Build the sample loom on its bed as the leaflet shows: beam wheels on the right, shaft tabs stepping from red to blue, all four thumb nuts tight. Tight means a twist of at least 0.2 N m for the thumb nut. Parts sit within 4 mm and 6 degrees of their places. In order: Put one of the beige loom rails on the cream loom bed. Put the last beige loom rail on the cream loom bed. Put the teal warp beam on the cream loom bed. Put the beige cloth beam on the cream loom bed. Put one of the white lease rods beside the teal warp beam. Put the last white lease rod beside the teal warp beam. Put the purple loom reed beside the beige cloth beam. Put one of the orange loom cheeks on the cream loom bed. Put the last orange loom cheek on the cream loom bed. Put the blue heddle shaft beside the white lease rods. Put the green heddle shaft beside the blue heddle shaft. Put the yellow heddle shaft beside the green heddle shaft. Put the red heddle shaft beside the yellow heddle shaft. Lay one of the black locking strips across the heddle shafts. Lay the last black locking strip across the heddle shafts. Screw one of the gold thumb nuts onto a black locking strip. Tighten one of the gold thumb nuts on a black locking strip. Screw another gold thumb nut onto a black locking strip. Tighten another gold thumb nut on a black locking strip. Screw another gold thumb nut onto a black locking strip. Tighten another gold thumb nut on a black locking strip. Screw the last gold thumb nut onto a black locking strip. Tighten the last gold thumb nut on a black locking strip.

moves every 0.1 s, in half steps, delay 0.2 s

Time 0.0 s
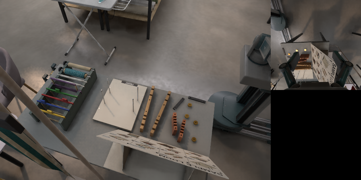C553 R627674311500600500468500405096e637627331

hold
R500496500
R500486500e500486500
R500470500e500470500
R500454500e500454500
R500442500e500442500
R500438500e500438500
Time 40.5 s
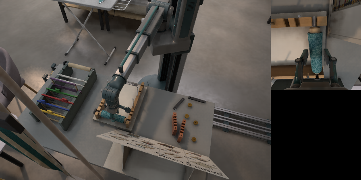C553 R469756396499600500468500405049e479700418

R459394561
R447410579
R436428592
R429444601
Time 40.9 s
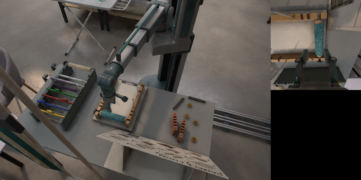C553 R464737403499600500468500405049e476683423

R426458607
R422470614
R423480616502500500500
R425490615
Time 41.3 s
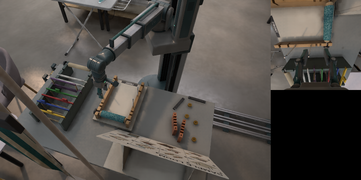C553 R452728420500600500468500405049e466674439

R426498611
R426504607
R424510607
R424516609
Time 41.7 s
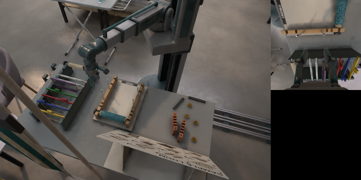C553 R439726440500600500468500405049e455672456

R426524611
R428530611
R430532609
R428534607
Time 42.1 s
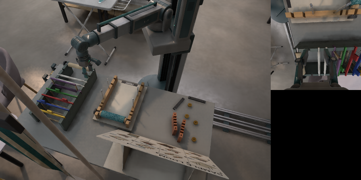C553 R426729459500600500468500405049e445674473

R430534607
R431534604
R442530589
R454522570
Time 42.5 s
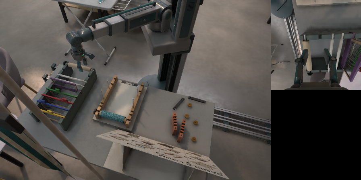C553 R413735477500600500468500405049e434679489

R471516542
R486510522
R497506506
hold
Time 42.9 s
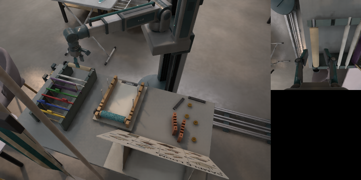C553 R405738488500600500468500405049e427683500

hold
R500500500
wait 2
R500514500
R500530500
R502548500
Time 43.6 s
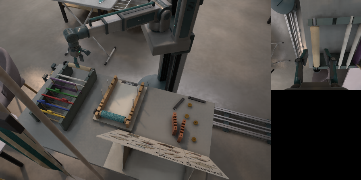C553 R405739489500600501468500405049e427683500

R502554502
R502550502
R500540502
R500524502
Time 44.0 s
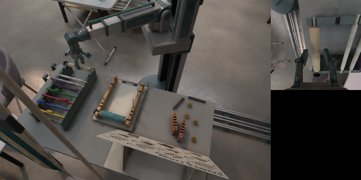C553 R406746489500600501468501405049e427689500

hold
hold
hold
R500500500500500500460
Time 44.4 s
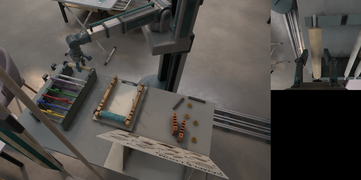C553 R406751489500600501468501405049e427693501

R500500500500500500460
R500500500500500500460
hold
R500500500500500500460
hold
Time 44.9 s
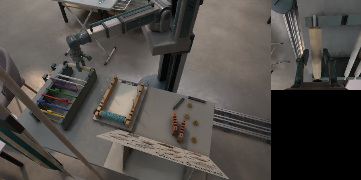C553 R406751489500600501468500405040e427693501

hold
hold
R500496502
R500482502
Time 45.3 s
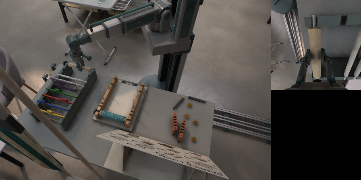C553 R406751489500600500468500405028e427693501

R502462502
R506432501
R514410498
R539404487
R566414476
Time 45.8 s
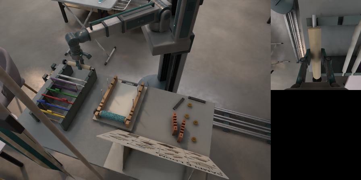C553 R406746489500600501468500405028e427689501

R597444467
R614476461
R624504458
R626522457
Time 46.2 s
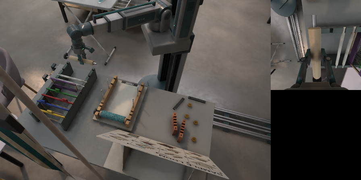C553 R415731486499600501468500405028e436676499

R624532458
R622538460
R618540460
R616540460
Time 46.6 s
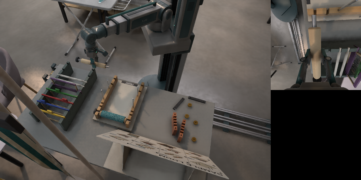C553 R437733479499600501468501405028e456679494

R616540460
R616538459
R618538458
R620536460
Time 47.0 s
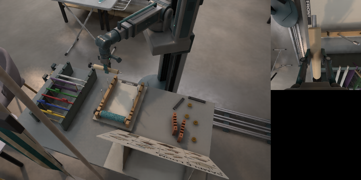C553 R457740472499600501468501405028e474685490

R616536462498500498500
R609534465
R589530470
R568522476
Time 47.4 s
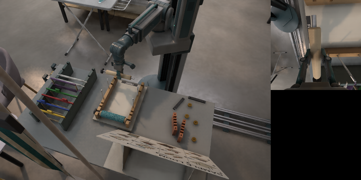C553 R478747465499600501468501405028e491690485

R538514484
R515510492
hold
R500506498
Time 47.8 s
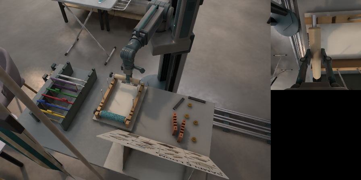C553 R491751461500600500468500405028e502694483

hold
hold
hold
hold
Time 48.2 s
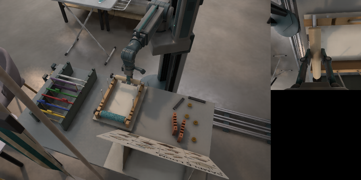C553 R491753460500600500468500405028e502695482

R498512500
R496526498
R496538496
R498538496
R500536498
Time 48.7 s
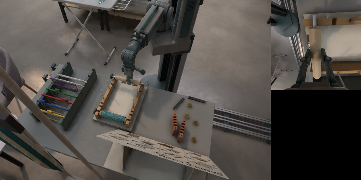C553 R491755460500600500468500405028e502696482

R500528500
R500520500
hold
hold
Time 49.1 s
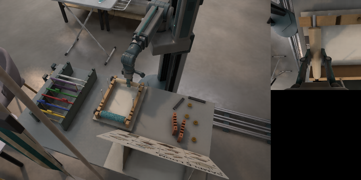C553 R491761460500600500468500405028e501701482

hold
R500500500500500500514
R500500500500500500508
hold
hold
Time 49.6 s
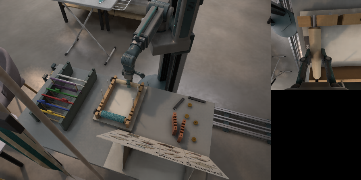C553 R491762460500600500468500405028e501702482

hold
hold
R500496500
R500480500
R500458500
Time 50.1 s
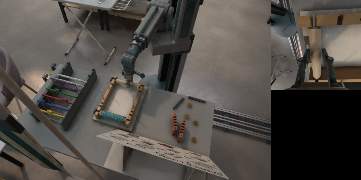C553 R491762460500600500468500405036e501702482

R492428499
R478406501
R448398500
R418404501
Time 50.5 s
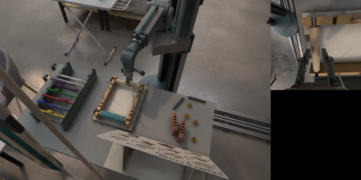C553 R490754460500600500468500405036e501697482

R391422500
R375440500
R367456501
R363468502
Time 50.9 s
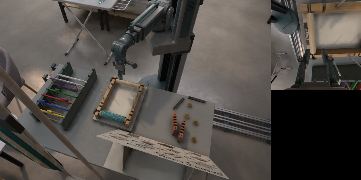C553 R476738460500600500468500405036e491684481

R362480504
R360490504
R358500504
R357508502
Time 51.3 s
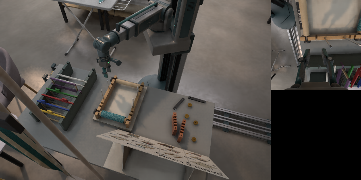C553 R453733460501600500468500405036e471679479

R358516504
R360522506
R366526507
R374526506
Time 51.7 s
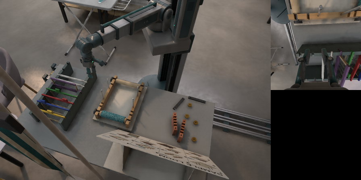C553 R428734460501600500468500405036e448679477

R396524504
R420520503
R454514501
R480508500
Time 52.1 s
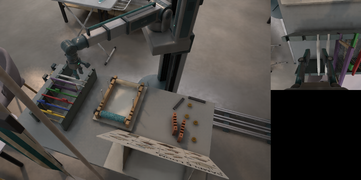C553 R407739461501600500468500405036e428682476

hold
hold
hold
R498518496500500502485
R495536494
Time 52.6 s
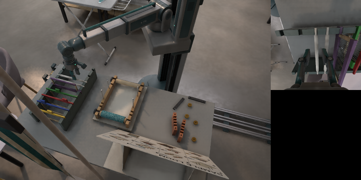C553 R403740461500600500468500405036e423684476

R495546494
R498544498
R500528500
R500514500
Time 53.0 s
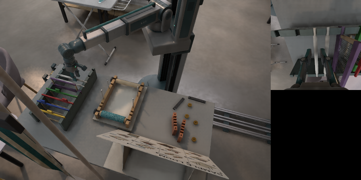C553 R403745461499600500468500405022e423688475

hold
hold
hold
R500500500500500500479
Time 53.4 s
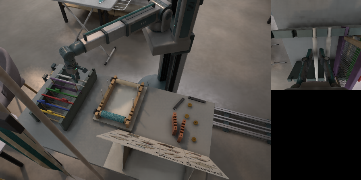C553 R403749461499600500468500405021e423691475

hold
hold
hold
hold
hold
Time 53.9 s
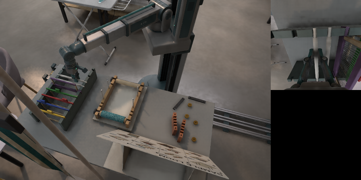C553 R403749461499600500468500405012e423691475

R500496500
R500482500
R504464496
R519440486496500502500
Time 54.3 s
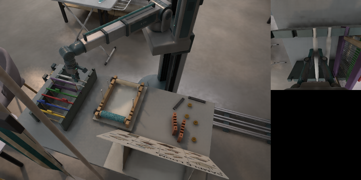C553 R403748461499600500468500405011e423691475

R537422474490500503500
R561420457485500506500
R580428444479500508500
R595444433477498509500
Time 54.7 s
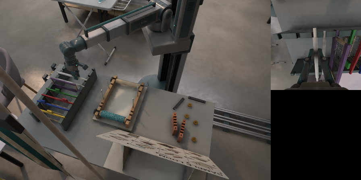C553 R407738458498600497468497405011e425684474

R602456426477500509500
R604466422477500507500
R604470420477500507500
R603476418475498507500
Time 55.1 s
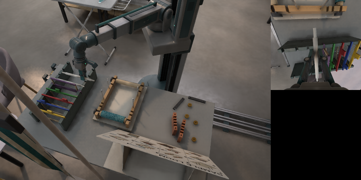C553 R423728446493598484469483407011e442675472

R603482418475498509500
R605492417473500509500
R606500419473500509500
R606510419471500507500
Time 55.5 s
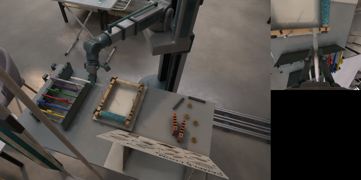C553 R441724432488595470470468410011e460673468

R604516420471500507500
R602526420473500509500
R598538422473500509500
R590556427471498509500
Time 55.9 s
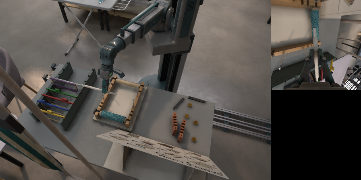C553 R459726418484588455472452417011e479677465

R579574437469498510500
R563590451471498509500
R544598467475500507500
R524588481482500504500
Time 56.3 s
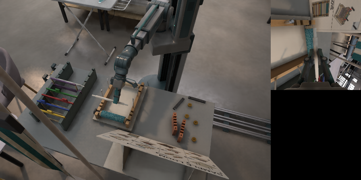C553 R474736406479578441476437426011e494689462

R509572493
R502546500
R500526502
R500512502
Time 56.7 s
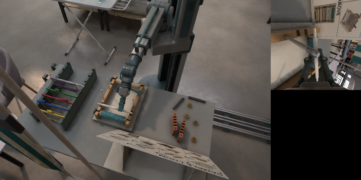C553 R479751402477571434477430433011e501705463

R500508502
hold
hold
hold
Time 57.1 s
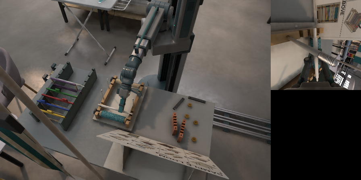C553 R479753403477571434477430432011e501708463

R498514504
R499526506
R499534506
R500532504
R500520502500500502500
